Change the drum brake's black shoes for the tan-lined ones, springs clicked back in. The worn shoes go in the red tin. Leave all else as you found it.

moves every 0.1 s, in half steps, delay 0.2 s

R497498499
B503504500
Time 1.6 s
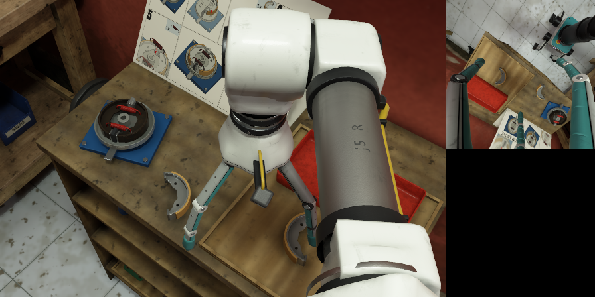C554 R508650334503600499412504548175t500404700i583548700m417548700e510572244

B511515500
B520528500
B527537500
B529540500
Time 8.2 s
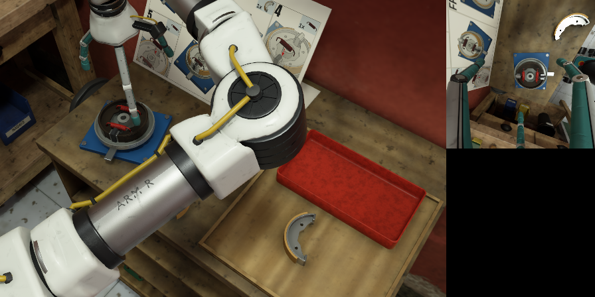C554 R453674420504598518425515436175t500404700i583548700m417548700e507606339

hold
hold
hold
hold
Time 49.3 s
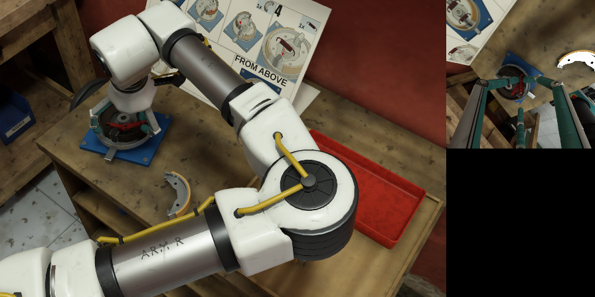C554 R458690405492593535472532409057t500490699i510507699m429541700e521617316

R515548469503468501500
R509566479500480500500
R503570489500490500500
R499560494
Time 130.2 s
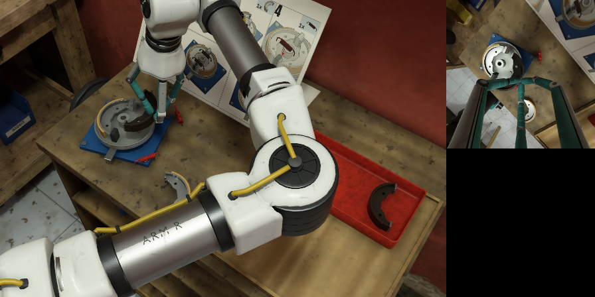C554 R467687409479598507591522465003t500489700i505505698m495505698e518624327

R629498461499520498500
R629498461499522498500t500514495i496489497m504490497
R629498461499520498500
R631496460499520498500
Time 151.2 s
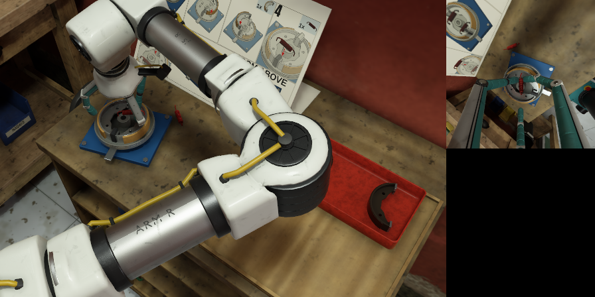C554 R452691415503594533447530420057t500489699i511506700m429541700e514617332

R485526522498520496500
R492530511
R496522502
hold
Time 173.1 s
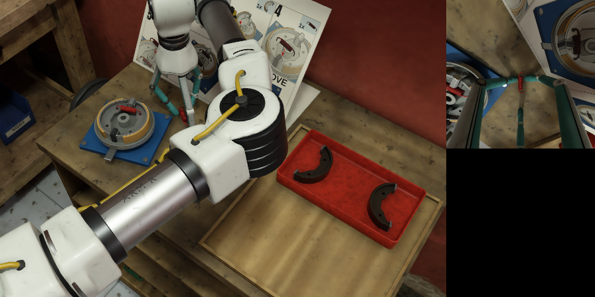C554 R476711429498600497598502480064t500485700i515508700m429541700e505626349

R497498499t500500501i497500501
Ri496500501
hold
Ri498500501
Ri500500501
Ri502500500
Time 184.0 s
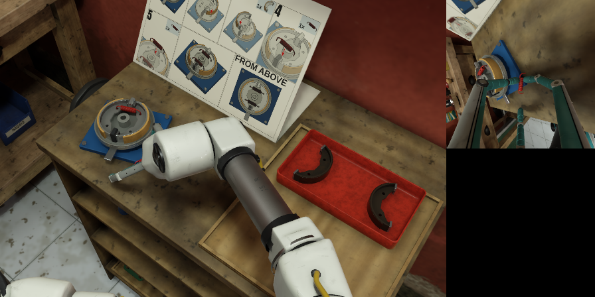C554 R461708396469577555496557418057t500490698i510507700m429541700e526636282

Rt500495499i507504501
Rt500497501i507505502
Rt500499502i504503501
Rt500501502
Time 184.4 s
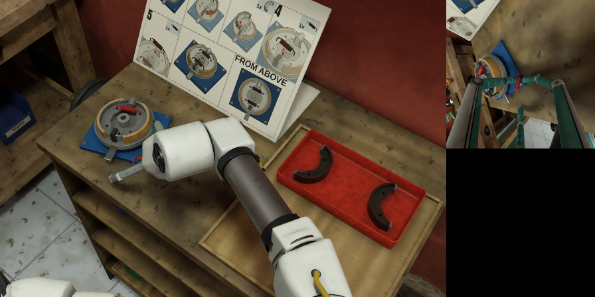C554 R461708396469577555496557418062t500483697i511506699m429541700e526636282

hold
hold
hold
R496492500500502500500
R495488498497504499500
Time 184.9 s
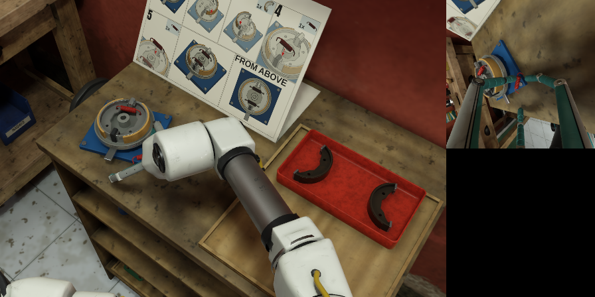C554 R461708396469577555496557418065t500483699i515509700m429541700e526636282

R489488497495508498500
R485492497490512499500
R482494496486518496500
R480494497485522497500
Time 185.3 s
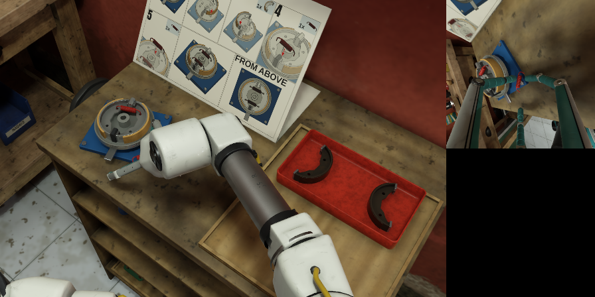C554 R460707396470578555494555417065t500483699i515509700m429541700e526635283

R480494497485524494500
R483494498486522496500
R486496499489518497500
R488500500492512498500
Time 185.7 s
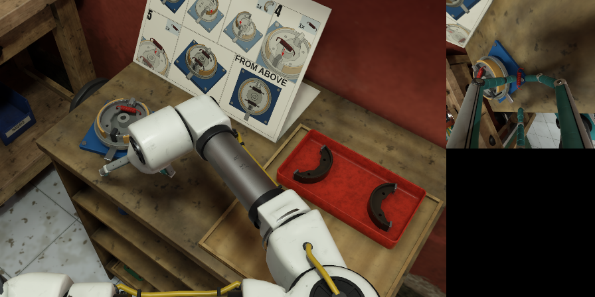C554 R458707395478583551484549414065t500483699i515509700m429541700e526633290

R490504499i499500499
R492508498i496500499
Ri494502499
Ri493503500
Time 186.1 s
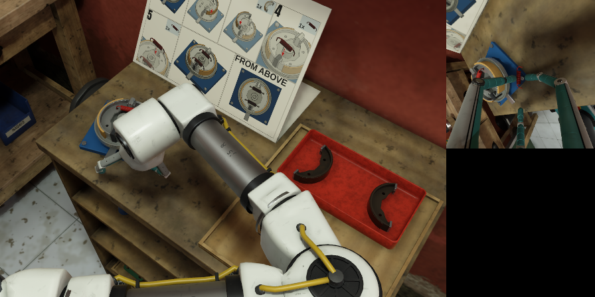C554 R457707395483586549479545413066t500483699i517508699m429541700e526632295

Ri491506501
Ri491507502
hold
hold
Ri494505500
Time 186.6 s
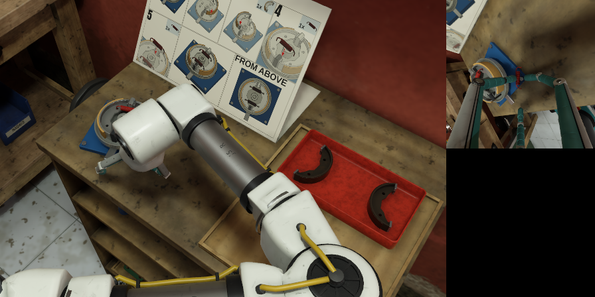C554 R457707395483586549479545413065t500483699i516507700m429541700e526632295

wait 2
R491498500
R492492502498500501500
R492490502493500499500
R495490503489500497500i493505500
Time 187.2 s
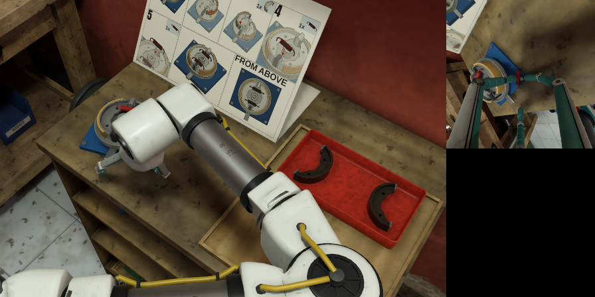C554 R457707395484586549479545413065t500483699i516507701m429541700e526632296

R497490504484500495500
R500494504480500493500i494503500
R500496504483500494500i496502500
R499500503485500494500
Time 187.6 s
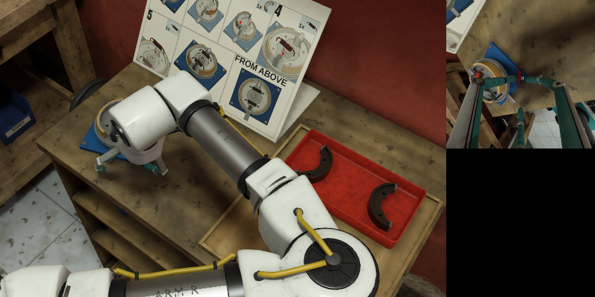C554 R457706395485589543480540411065t500483699i512513701m429541700e525630300

R501500502
hold
hold
hold
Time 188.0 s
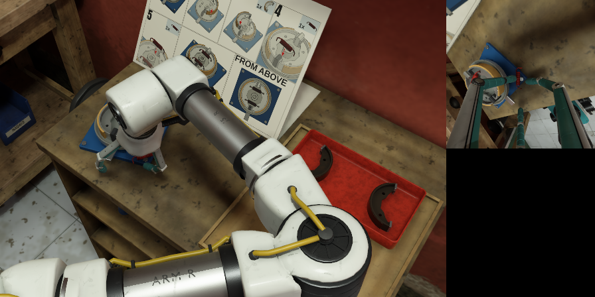C554 R458706395488593536481533408065t500483699i509515702m429541700e524629306

R497498499
hold
Ri507498499
Ri509497499
hold
Ri504498499
Ri502499499
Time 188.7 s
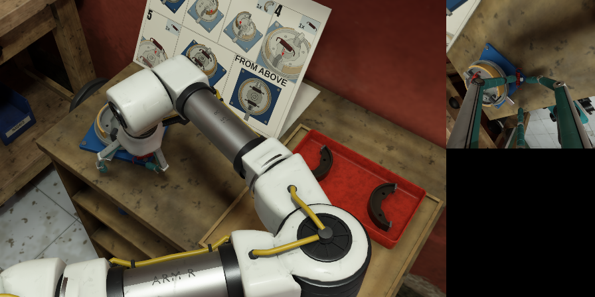C554 R458706395488593536481533408067t500483699i515513701m429541700e524629306

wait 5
R497500499
R497502499
R497504499
Re499496498
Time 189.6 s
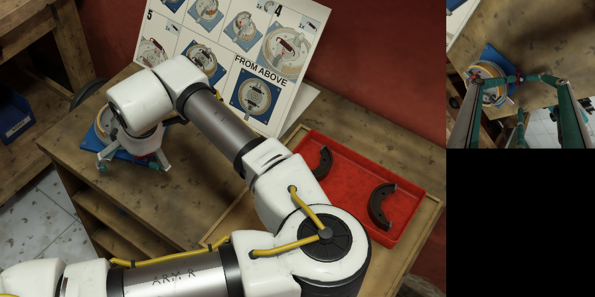C554 R458706395488593536481533408068t500483699i519511700m429541700e524629306

R496502500
hold
Rt500499501
hold
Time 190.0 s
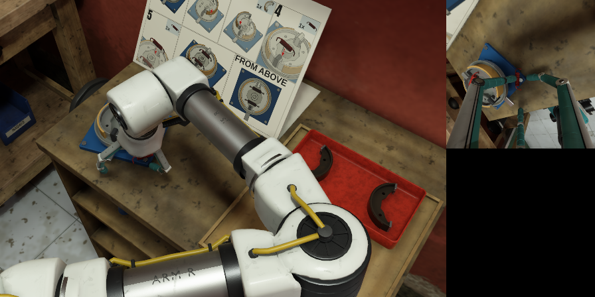C554 R458707395488593536481533408068t500483699i519511700m429541700e524628306

hold
hold
Rt500501500
Rt500502500
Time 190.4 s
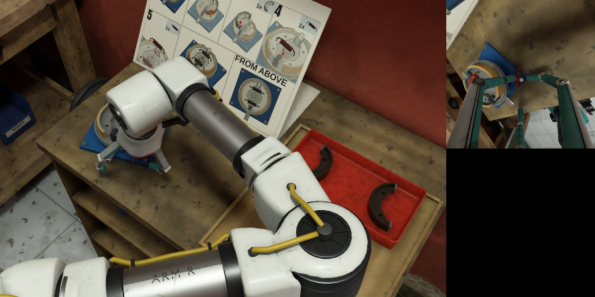C554 R458707395488593536481533408069t500481700i519511700m429541700e524628306

R499500498t500503499
hold
Rt500502498
Rt500501499
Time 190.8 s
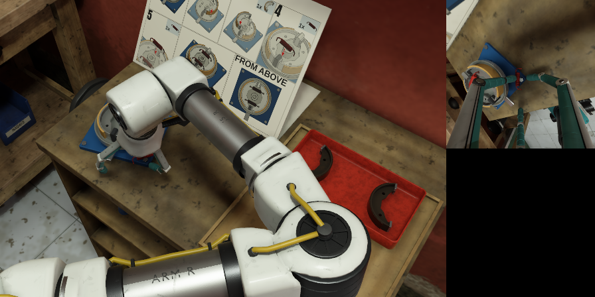C554 R458707395488593536481533408068t500483700i519511700m429541700e524628306

Rt500499499
Rt500497501
Rt500496502
Rt500496503
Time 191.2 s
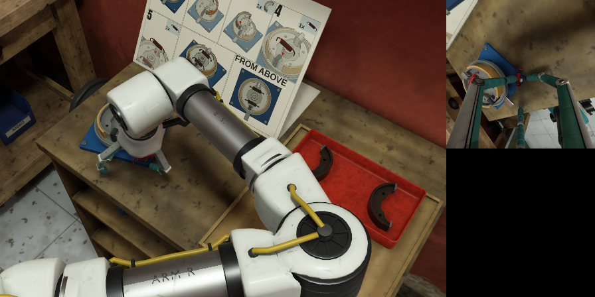C554 R458707395488593536481533408068t500484698i519511700m429541700e524628306

hold
Rt500501500
Rt500503499
hold
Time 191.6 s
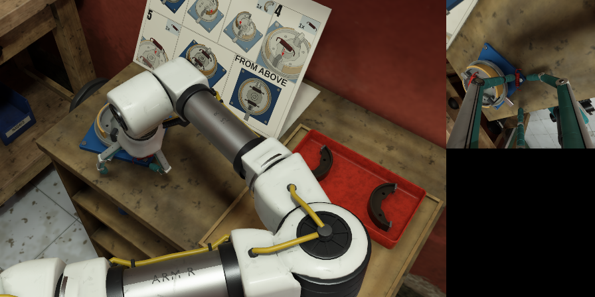C554 R458707395488593536481533408071t500479701i519511700m429541700e524628306

Rt500502499
hold
hold
hold
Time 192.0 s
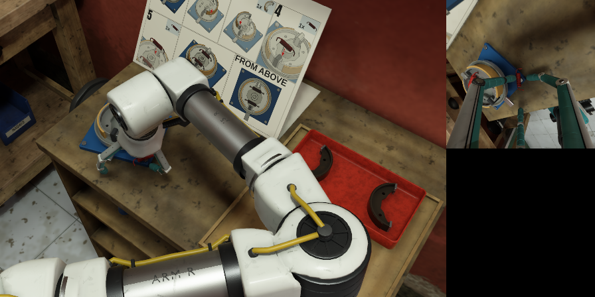C554 R458707395488593536481533408069t500482700i519511700m429541700e524628306

R497496499
R497494499
R499492498
R498490492500498500500
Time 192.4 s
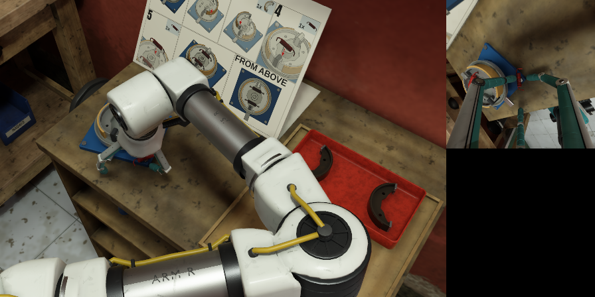C554 R458707395488593536481533408068t500482700i519511700m429541700e524628306

R498492488
R499496489
R497500495
R497502499
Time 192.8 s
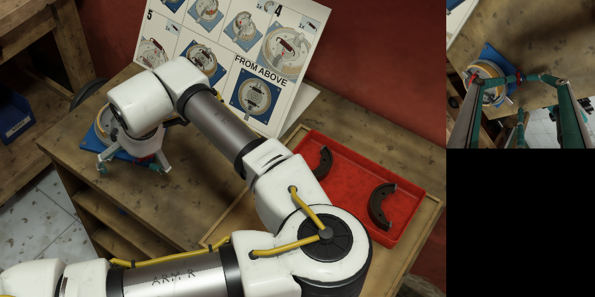C554 R458706394488593536481533407068t500482700i519511700m429541700e524628305

R497502499
R498502496
R499500494
R499500494
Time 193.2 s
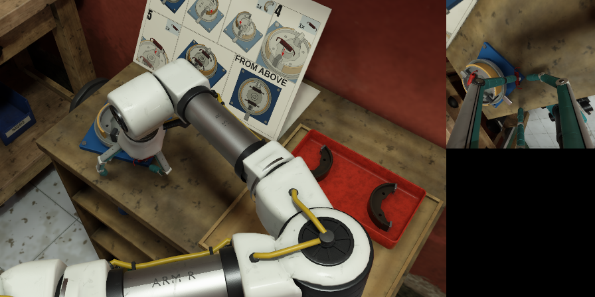C554 R458707394488593536481533407068t500482700i519511700m429541700e525628304

R500500491
R500500491t500502500
R500500491
R501498493
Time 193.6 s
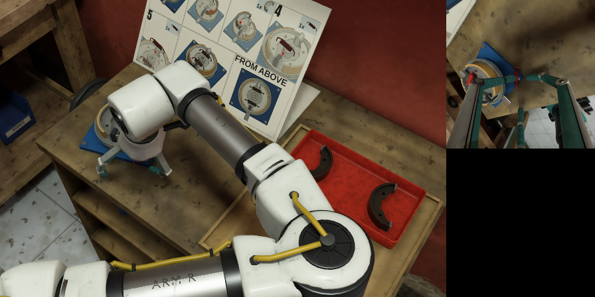C554 R458707393488593536482533407069t500482700i519511700m429541700e525628304

R501500493
R501500493t500502499
hold
R498500496t500501499
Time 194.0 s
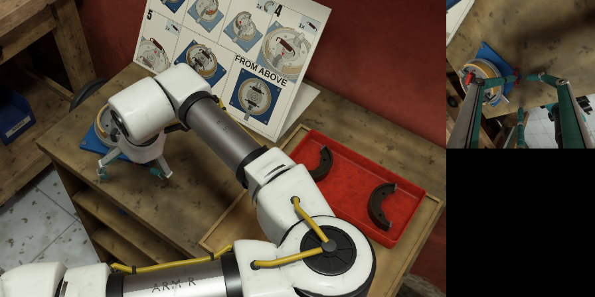C554 R459707392488592536482533408069t500482700i519511700m429541700e525629302

hold
hold
Rt500501501
hold
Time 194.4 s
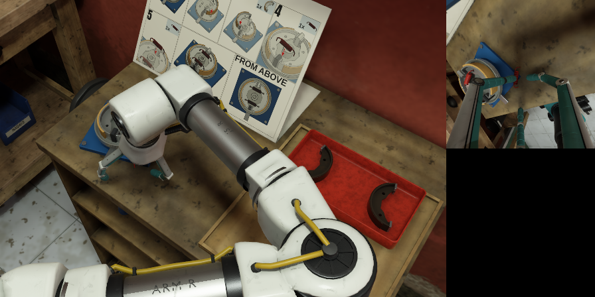C554 R459707391488593536481533408069t500482699i519511700m429541700e525629301

Rt500501502
hold
Rt500503500
Rt500504499
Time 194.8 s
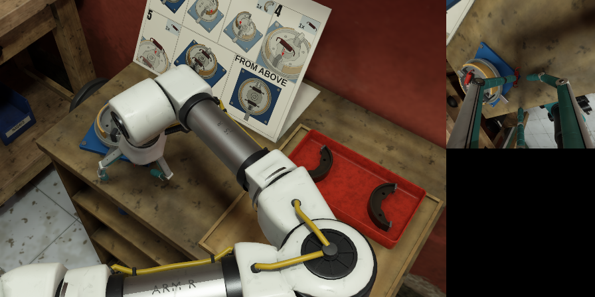C554 R459707391488592536481533408069t500481700i519511700m429541700e525629301

Rt500505497
Rt500503497
Rt500501498
Rt500500499
